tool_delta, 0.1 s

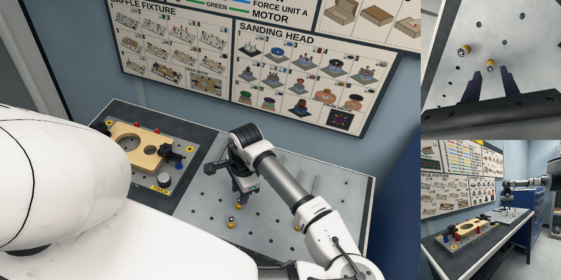R 78 799 523, 0 100 0, -38 0 93, 36. Base. Camera 887, 0 74 67, 100 0 0

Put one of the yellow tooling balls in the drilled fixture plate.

R500500504500500500500
